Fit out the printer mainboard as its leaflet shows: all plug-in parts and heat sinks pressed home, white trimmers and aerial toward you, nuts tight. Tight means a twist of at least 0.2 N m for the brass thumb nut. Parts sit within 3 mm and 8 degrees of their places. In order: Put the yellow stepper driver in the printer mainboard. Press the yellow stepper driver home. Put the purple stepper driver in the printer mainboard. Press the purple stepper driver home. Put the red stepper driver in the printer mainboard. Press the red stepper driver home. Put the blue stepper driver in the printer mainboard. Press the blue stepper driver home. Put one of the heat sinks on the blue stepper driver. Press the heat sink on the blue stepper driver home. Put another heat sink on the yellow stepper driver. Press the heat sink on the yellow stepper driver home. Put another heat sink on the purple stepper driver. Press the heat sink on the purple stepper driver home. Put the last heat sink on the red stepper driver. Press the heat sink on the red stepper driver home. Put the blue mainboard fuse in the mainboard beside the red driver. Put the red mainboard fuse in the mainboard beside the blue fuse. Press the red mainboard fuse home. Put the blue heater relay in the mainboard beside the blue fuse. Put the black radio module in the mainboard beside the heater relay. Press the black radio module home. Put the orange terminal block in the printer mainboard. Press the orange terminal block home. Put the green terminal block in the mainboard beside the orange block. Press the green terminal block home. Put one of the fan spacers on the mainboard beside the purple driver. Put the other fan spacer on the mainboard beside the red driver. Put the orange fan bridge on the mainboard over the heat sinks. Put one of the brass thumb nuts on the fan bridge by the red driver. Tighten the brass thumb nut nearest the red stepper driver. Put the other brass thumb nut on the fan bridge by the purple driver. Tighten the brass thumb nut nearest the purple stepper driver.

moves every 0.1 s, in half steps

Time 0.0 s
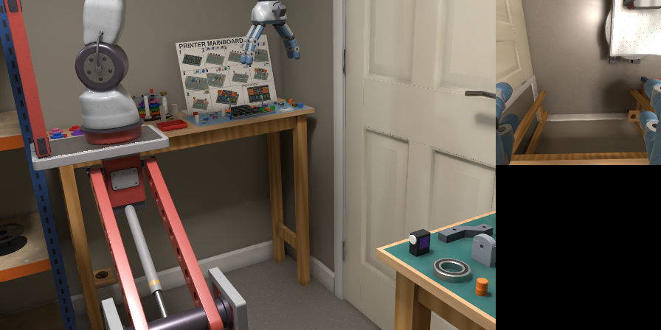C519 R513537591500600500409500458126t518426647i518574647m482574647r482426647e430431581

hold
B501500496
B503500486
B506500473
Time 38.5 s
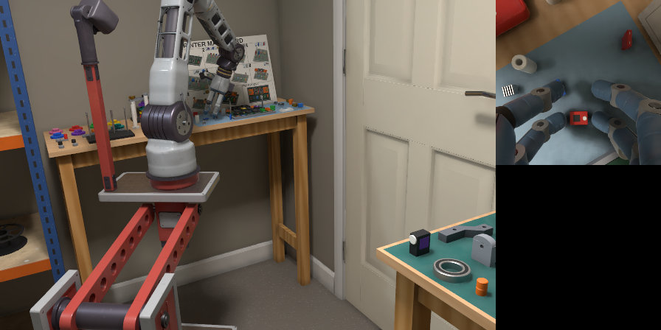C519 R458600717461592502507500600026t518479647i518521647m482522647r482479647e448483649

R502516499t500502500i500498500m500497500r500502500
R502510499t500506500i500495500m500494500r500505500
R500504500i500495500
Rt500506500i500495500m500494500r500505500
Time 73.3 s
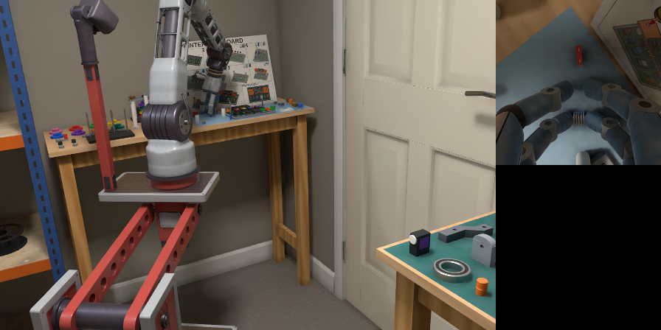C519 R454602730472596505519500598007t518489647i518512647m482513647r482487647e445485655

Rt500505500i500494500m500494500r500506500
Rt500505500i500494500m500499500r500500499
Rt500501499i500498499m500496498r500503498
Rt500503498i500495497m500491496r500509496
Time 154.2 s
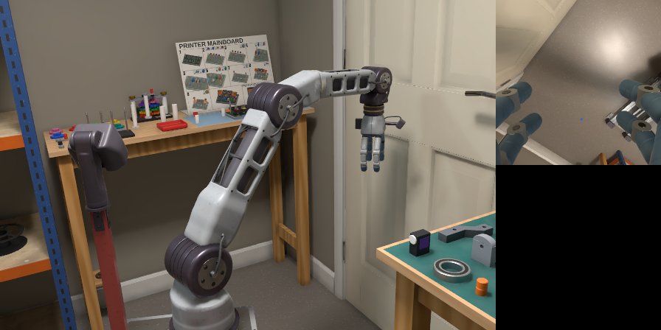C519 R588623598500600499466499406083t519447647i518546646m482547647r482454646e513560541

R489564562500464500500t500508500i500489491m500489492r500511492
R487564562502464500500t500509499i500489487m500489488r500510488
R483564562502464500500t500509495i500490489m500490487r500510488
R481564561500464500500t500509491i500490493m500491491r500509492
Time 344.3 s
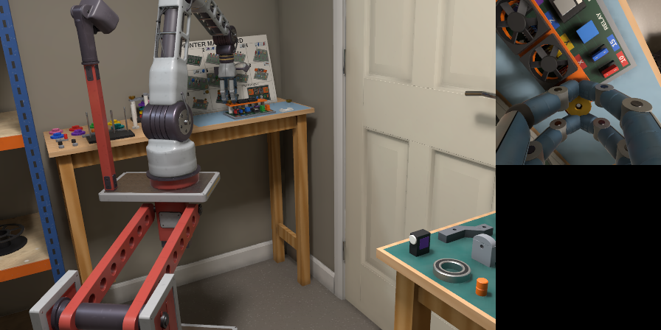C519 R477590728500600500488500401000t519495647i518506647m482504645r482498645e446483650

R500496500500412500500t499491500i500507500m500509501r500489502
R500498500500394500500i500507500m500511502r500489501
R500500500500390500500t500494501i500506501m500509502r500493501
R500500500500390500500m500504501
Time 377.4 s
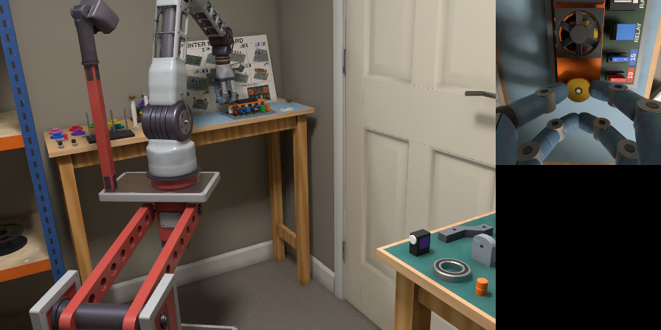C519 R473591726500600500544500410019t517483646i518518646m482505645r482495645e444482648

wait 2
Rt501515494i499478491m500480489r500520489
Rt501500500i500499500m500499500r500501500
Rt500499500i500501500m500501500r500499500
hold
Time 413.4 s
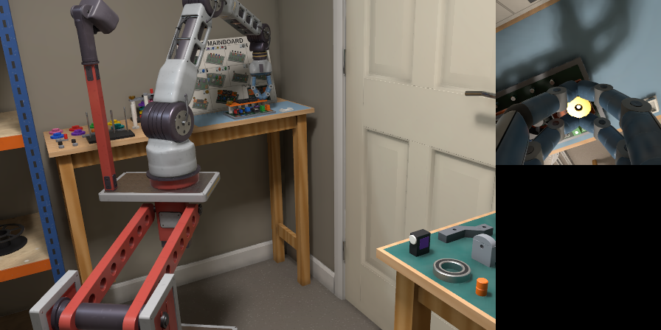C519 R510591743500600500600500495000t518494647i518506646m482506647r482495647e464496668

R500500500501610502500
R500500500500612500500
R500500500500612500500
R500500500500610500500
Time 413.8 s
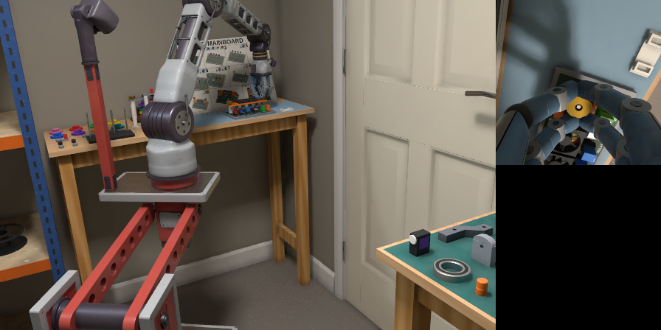C519 R510591743500600500564500423000t518494647i518506646m482506647r482495647e464496667

R500500500500610500500
R500500500500610500500
R500500500500610500500
R500500500501602502500
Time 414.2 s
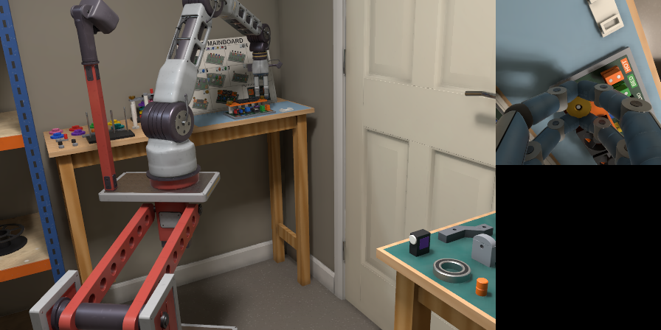C519 R510591743500600500487500401000t518494647i518506646m482506647r482495647e464496668

R500500500501564502500
R500500500500524500500
hold
hold
R500496500
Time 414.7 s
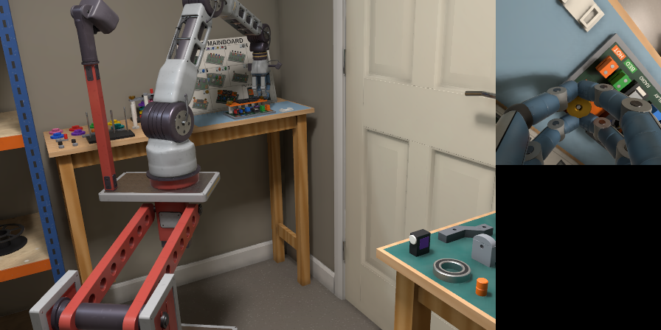C519 R510591743500600500469500405000t518494647i518506646m482506647r482495647e464496667

R500494500500492500500t500505497i500492496m500491495r500508496
R500496500500454500500t500497499i500501499m500501498r500498499
R500496500500412500500t500492500i500508500m500507500r500492500
R500498500500394500500i500508500m500508500r500492500
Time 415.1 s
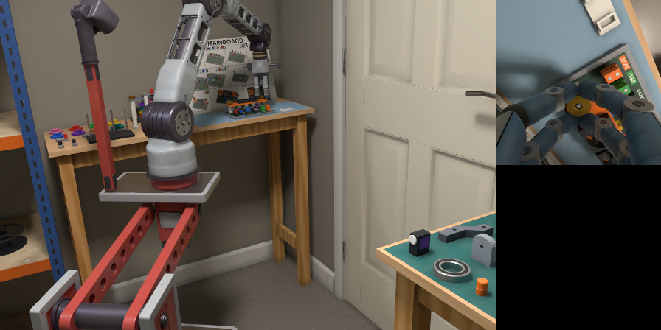C519 R510591743500600500502500400001t518491646i518508646m482508646r482492646e464495667

R500500500499390498500t500494501i500507501m500508501
R500500500499390498500t500498500i500503500m500504500
R500500500500390500500i500501500m500501500
R500500500500390500500
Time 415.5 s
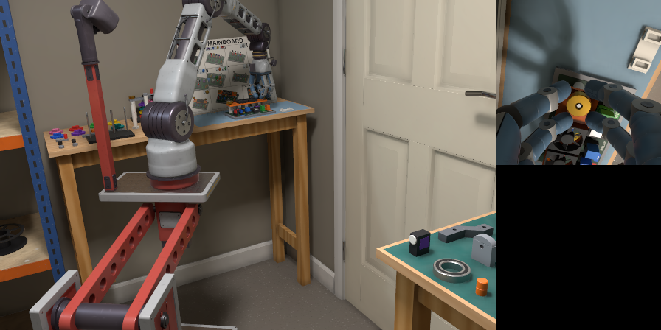C519 R510591743500600500575500433013t518486646i518514646m482515646r482486647e464495667

R500500500500390500500
R500500500500390500500
R500500500500390500500
R500500500500390500500
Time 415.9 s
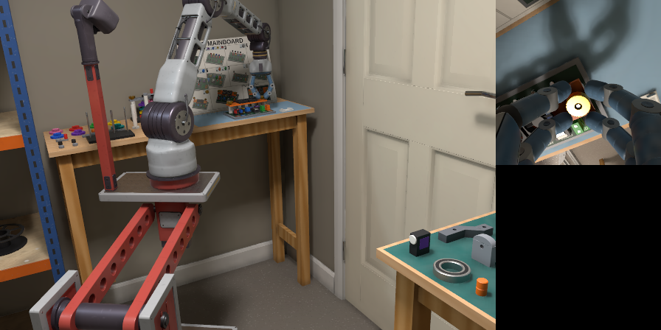C519 R510591743500600500600500510013t518486646i518514646m482514646r482486647e464496667

R500500500500390500500
R500500500500390500500
R500500500500390500500
R500500500500390500500
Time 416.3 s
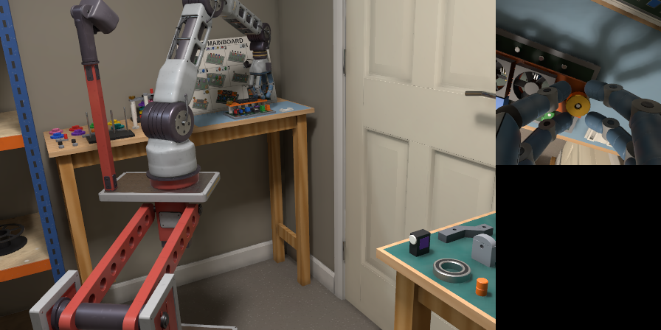C519 R510591743500600500560500580013t518486646i518514646m482514646r482486647e464496667

R500500500500390500500
R500500500501390497500
R500502500501390497500
R500500500500390500500
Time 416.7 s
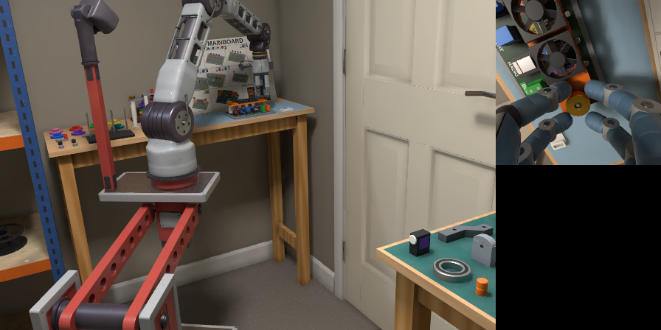C519 R510591743501600500482500598012t518486646i518514646m482514646r482486647e463495667

R500500500498390501500
R500500500500390500500
R500500500500390500500
R500500500499390498500
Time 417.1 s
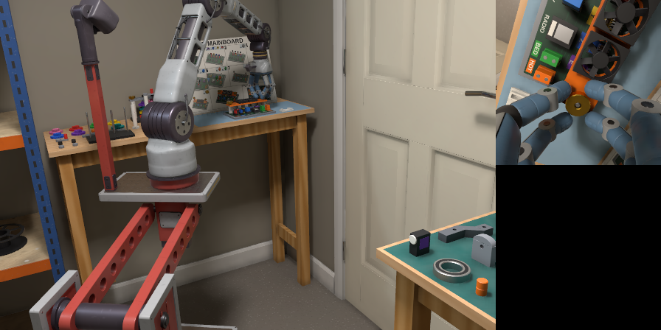C519 R510591743500600500416500553012t518486646i518514646m482514646r482486647e464496667

R500500500501390497500
R499500498500390500500
R500500500500390500500t500501500i500499500m500499500r500502500
R500500500500390500500t500504500i500495500m500495500r500505500
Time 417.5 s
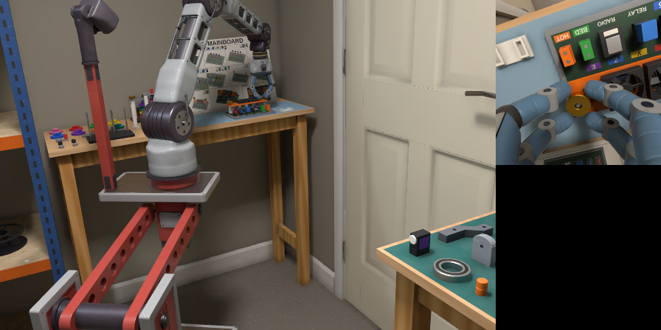C519 R510591743500600500403500474012t518486646i518514646m482514646r482486647e464496667

R500500500500396500500
R500502500500436500500t500504500i500495500m500495500r500505500
R500504500500478500500t500504500i500495500m500495500r500505500
Rt500504500i500495500m500495500r500505500
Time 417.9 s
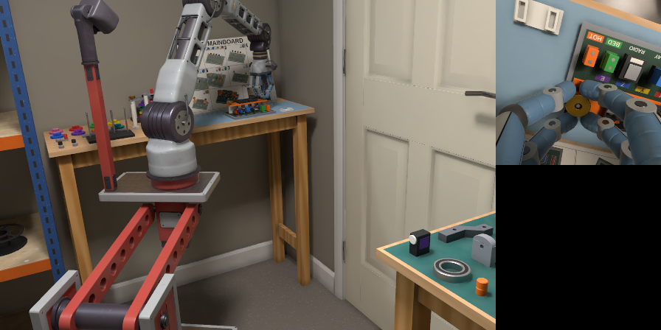C519 R510591743500600500427500431002t518491646i518509647m482509647r482492647e464496668

R500504500500508500500t500504500i500499500m500495500
R500504500500546500500t500502499i500495498m500496498r500505498
R500502500500586500500t500506497i500490495m500490495r500510495
R500500500500606500500t500509496i500485494m500486493r500515493
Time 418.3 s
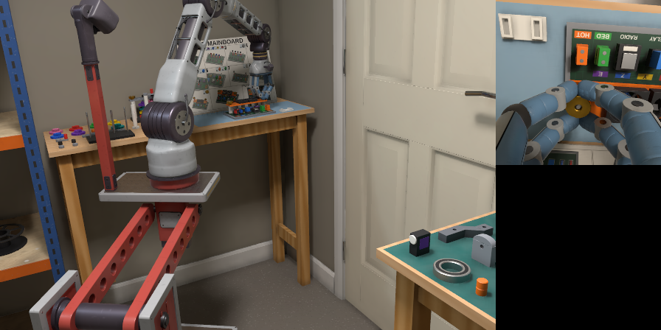C519 R510591743500600500409500459000t519493646i518506646m482507647r482494647e464496668

R500500500500610500500t500510496i500486494m500485493
R500500500500610500500
R500500500500610500500
R500500500500610500500
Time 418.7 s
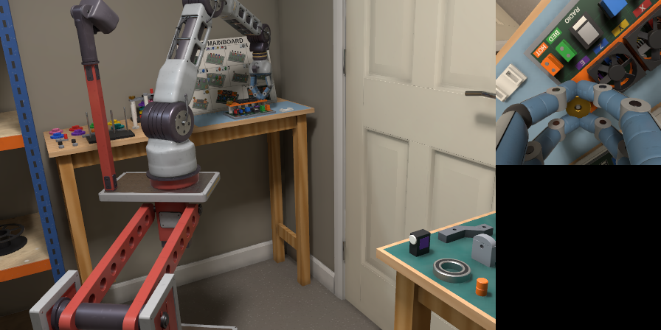C519 R510592743500600500408500539000t519494647i518505646m482506646r482495646e464496668

R500500500501610502500
R500500500501610502500
R500500500500612500500
R500500500500612500500
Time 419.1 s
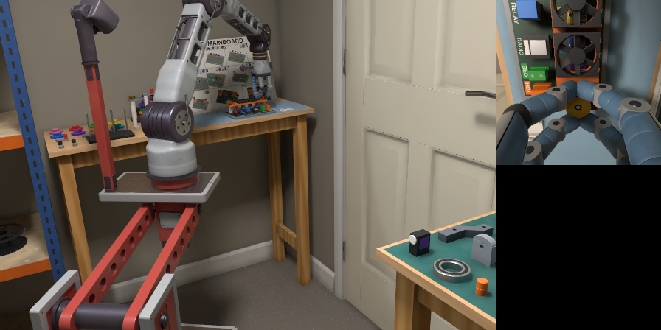C519 R510592743500600500466500594000t519494647i518505646m482506646r482495646e464496668

R500500500501610502500
R500500500501610502500
R500500500500610500500
R500500500500610500500
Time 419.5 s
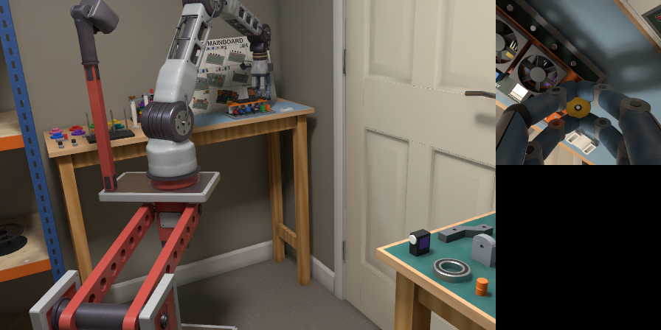C519 R510592743500600500546500589000t519494647i518505646m482506646r482495646e464496668

R500500500501610502500
R500500500501610502500
R500500500500610500500
R500500500500610500500
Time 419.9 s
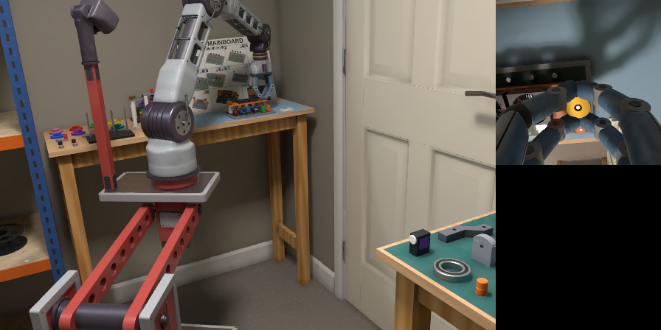C519 R510592743500600500597500526000t519494647i518505646m482506646r482495646e464496668

R500498500500610500500
R500498500501612502500
R500500500501612502500
R500500500500610500500
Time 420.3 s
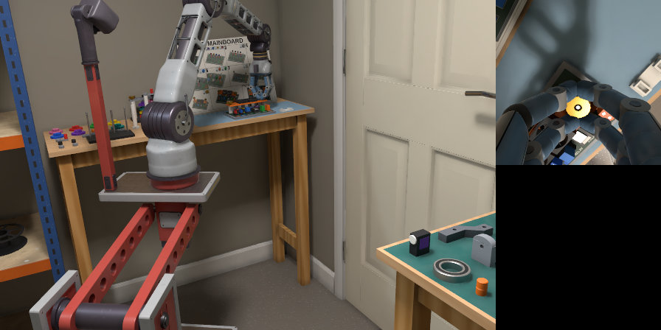C519 R510592743500600500584500446000t519494647i518505646m482506646r482495646e464496667

R500500500500610500500
R500498500500610500500
R500498500500610500500
R500500500500610500500
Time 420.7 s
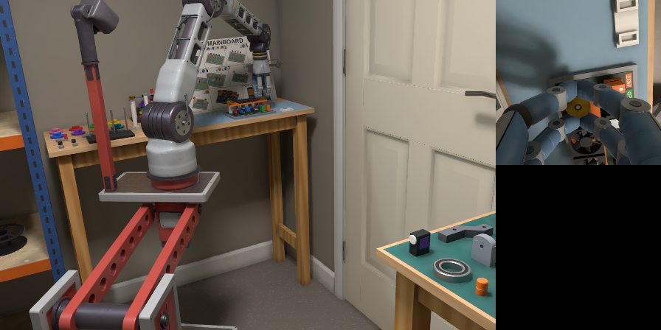C519 R510592743500600500518500402000t519494647i518505646m482506646r482495646e464496667

R500500500501602502500
R500500500501564502500
R500500500500524500500
Rt500508497i500489495m500488495r500511495
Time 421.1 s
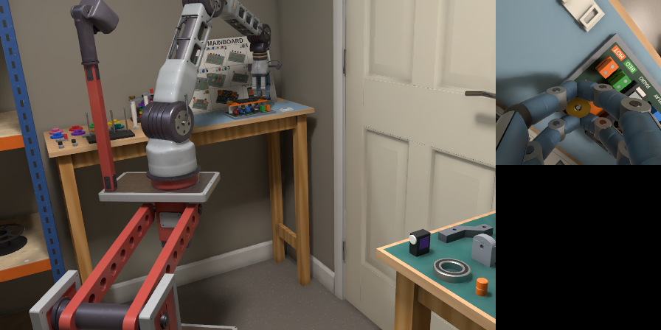C519 R510592743500600500469500405000t519494647i518505646m482506646r482495646e464495667

Rt500506497i500491496m500490496r500509496
R500498500
R500496500t500503498i500495497m500494497r500505497
R500494500500492500500t500497499i500503499m500502499r500497499
R500494500500454500500t500493500i500509500m500507500r500491500
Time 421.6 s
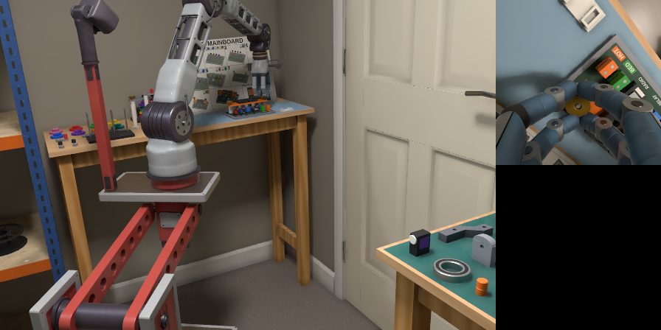C519 R510591743500600500475500403000t519491646i518507646m482508646r482493646e464495667

R500496500500414500500m500507500
R500500500500394500500i500507501r500493501
R500502500499390498500r500497500
R500500500499390498500i500501500r500499500
